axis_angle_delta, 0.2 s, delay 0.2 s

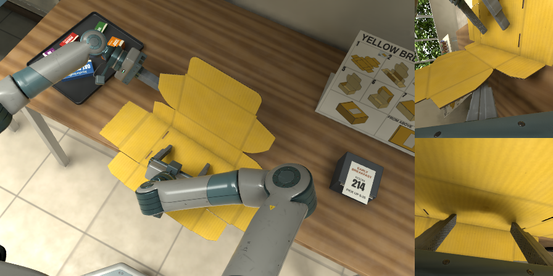R 589 -4 800, 77 -1 -63, 1 100 0, 120. L 719 123 905, 10 -90 -42, -4 42 -91, 0. Base. Camera 165 -174 1861, 43 12 -89, 43 -90 9

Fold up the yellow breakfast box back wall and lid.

right position: -2.7 -0.9 0.7; rotation: -0.44 -0.37 -0.82 5.6
left position: 0.1 0.0 -0.1
base: 0.0 0.0 0.0
